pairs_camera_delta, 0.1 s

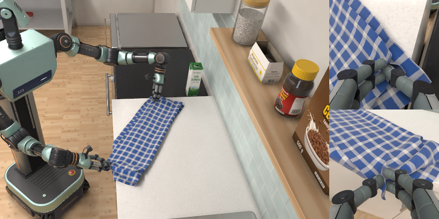R -280 256 1549, 77 22 60, 44 50 -75, 0, tips 0 -9 146, 12 6 147, -12 7 147. L -58 -68 1915, -19 96 22, -34 -28 90, 0, tips 0 8 146, 12 -5 147, -12 -4 148. Camera 2194, 9 -73 -68

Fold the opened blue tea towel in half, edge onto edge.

R: position x=+0 y=+0 z=+0 rotation rx=-0.1 ry=+0.0 rz=+0.0 thumb thumb_x=+0 thumb_y=+20 thumb_z=-11 index index_x=+0 index_y=-16 index_z=-8 middle middle_x=+0 middle_y=-16 middle_z=-8 | L: position x=+0 y=+1 z=+3 rotation rx=+0.5 ry=-0.4 rz=+0.5 thumb thumb_x=+0 thumb_y=-34 thumb_z=-23 index index_x=+0 index_y=+26 index_z=-15 middle middle_x=+0 middle_y=+28 middle_z=-17
